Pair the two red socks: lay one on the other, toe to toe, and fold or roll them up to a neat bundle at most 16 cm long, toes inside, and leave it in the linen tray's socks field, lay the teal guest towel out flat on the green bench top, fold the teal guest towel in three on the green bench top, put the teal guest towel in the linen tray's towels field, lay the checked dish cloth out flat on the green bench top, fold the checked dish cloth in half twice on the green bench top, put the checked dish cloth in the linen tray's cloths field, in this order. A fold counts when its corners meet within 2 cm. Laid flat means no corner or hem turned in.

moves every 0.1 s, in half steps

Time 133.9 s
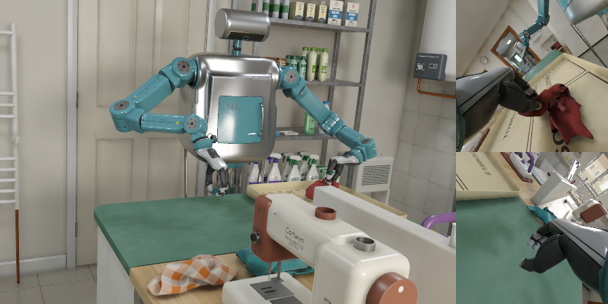C512 R500614626500600500567500426035t515522624i521572626m504572626e416566671 L608619696463589474573545551002t514465626i521449626m503447626e623576784

L478478487508500488500e507492499
L478478487508500488500
L475480488508500488500
L473484487508500488500
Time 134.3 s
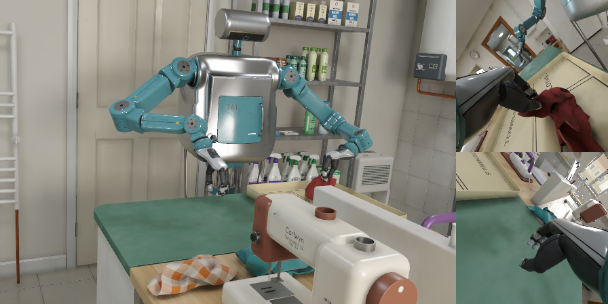C512 R500614626500600500567500426035t515522624i521572626m504572626e416566671 L603615694472594480577535553002t514465626i521449626m503448626e625574783

L473488487508500488500
L473490487508500488500
L471492486508500488500
L469496485508500488500
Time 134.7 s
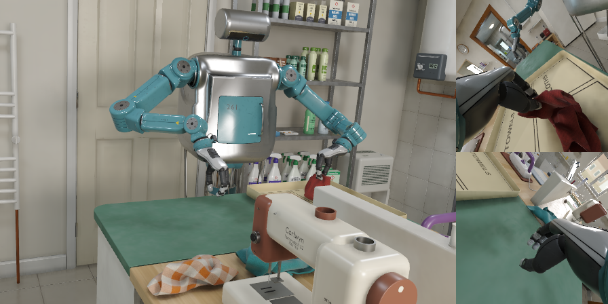C512 R500614626500600500567500426035t515522624i521572626m504572626e416566671 L597614691480597486580524555002t514465626i521449626m503448626e627572780

L470500483511500487500
L469502482511500487500
L469504482508500488500
L469504482508500488500
